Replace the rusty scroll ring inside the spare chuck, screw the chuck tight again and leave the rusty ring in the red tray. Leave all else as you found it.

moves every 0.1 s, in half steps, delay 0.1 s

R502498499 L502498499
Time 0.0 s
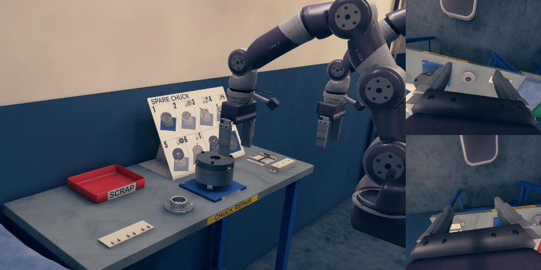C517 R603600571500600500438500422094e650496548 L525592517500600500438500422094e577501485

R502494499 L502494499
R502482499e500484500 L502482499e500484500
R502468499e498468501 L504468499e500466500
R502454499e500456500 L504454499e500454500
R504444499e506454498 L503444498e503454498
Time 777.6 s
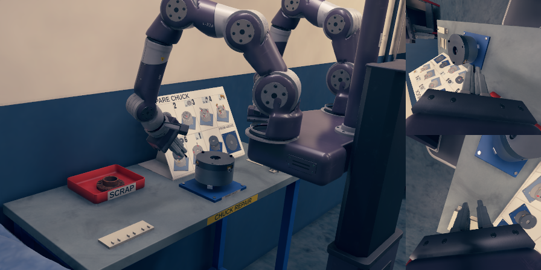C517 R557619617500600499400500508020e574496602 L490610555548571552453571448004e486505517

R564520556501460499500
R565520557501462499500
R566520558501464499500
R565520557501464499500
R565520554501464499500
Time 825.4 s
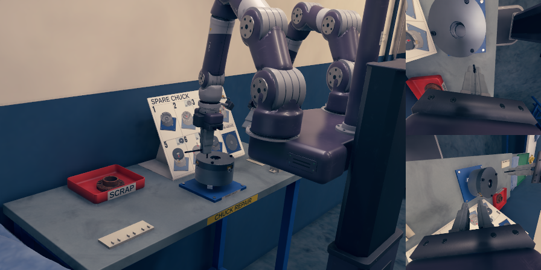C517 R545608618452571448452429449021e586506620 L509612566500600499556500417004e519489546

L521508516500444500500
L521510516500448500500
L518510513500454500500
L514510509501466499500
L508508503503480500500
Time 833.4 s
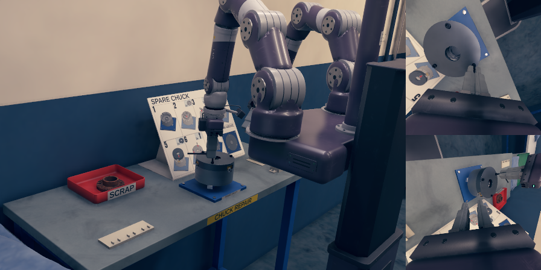C517 R545608618452571448452429449021e586506620 L513618572501600500508500400004e521494553

hold
hold
hold
L499498499501512501500
L497498500501526501500
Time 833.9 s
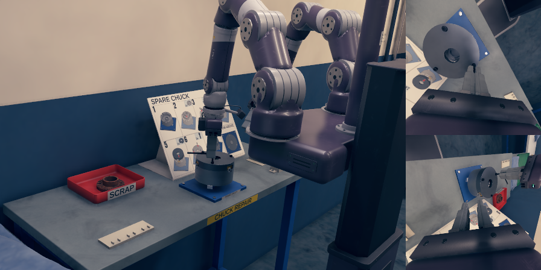C517 R545608618452571448452429449021e586506620 L513618572501600499502499400004e521494553

L499498501501534501500
L499498501501534501500
L499498501501534501500
L497498500501530501500
L497498500501520501500
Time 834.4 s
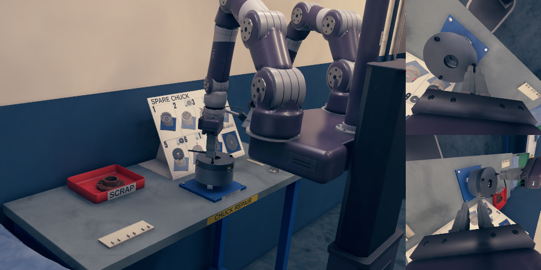C517 R545608618452571448452429449021e586506620 L513618573500600499472499404004e521495553

hold
hold
L497498500501512501500
L499498501501526501500
L499498501501534501500
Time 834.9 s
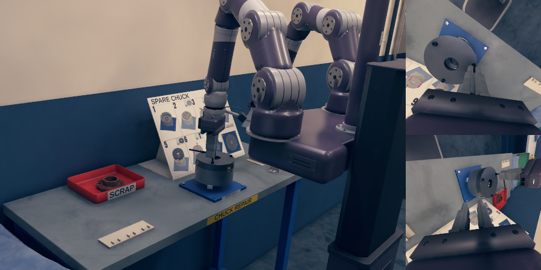C517 R545608618452571448452429449021e586506620 L513618573500600499461499408004e521495553

L499498501501534499500
L499498501501534499500
L499498501501532501500
L499498501503520503500
hold
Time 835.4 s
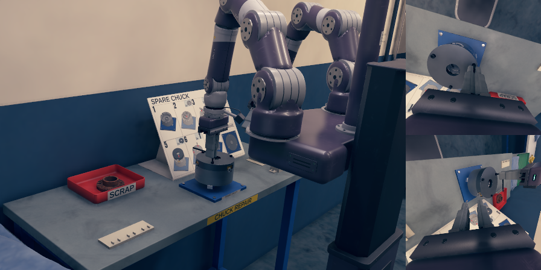C517 R545608618452571448452429449021e586506620 L513618573501600499436500423004e521495553

hold
L499498501500514500500
L499498501501526501500
L501498501501532501500
L501498501501534501500
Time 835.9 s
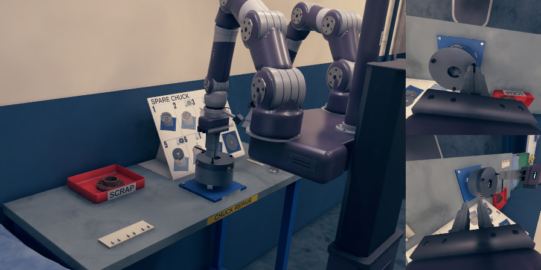C517 R545608618452571448452429449021e586506620 L513618574501600499426500432004e522495553

L501498501501534501500
L500498500503532500500
L500498500503520500500
hold
hold
